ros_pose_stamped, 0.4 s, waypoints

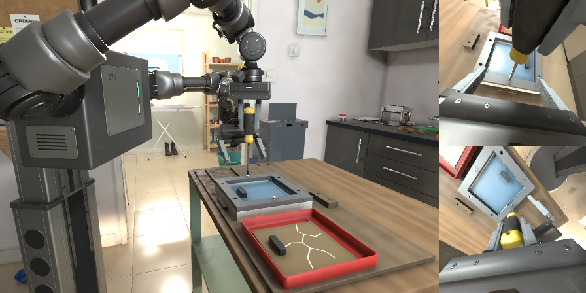R 468 61 1106, 0 0 -100, -99 14 0, 32. L 459 73 1007, 32 -72 -62, -91 -40 0, 110. Base. Camera 474 -670 1216, -12 97 -23, 99 12 0
right_pose: {position: {x: 0.4684, y: 0.0607, z: 1.1057}, orientation: {x: 0.654, y: -0.756, z: 0.001, w: 0.002}}
right_gripper: {position: 0.0324}
left_pose: {position: {x: 0.4588, y: 0.0734, z: 1.0069}, orientation: {x: 0.754, y: -0.491, z: 0.366, w: 0.238}}
left_gripper: {position: 0.1098}
base: {forward: 0.0000, left: 0.0000, turn_left: 0.000}

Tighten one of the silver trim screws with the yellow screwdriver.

right_pose: {position: {x: 0.4682, y: 0.0607, z: 1.1108}, orientation: {x: 0.811, y: -0.585, z: -0.001, w: -0.001}}
right_gripper: {position: 0.0003}
left_pose: {position: {x: 0.4594, y: 0.0737, z: 1.0067}, orientation: {x: 0.754, y: -0.491, z: 0.365, w: 0.238}}
